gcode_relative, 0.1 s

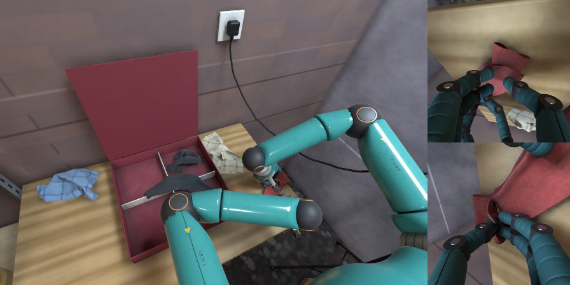R 481 -157 774, 0 -58 -81, 1 81 -58, 0, tips 0 -8 147, 12 7 148, -12 6 148. L 390 -96 775, 43 -25 -87, 18 97 -18, 12, tips 0 15 146, 12 -14 147, -12 -14 146. Base. Camera 224 278 1447, 56 -34 -75, -43 -90 8

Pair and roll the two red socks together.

T2 G91 G1 X2.4 Y-1.0 Z-4.1 A0.0 B0.0 C0.0 S11.5
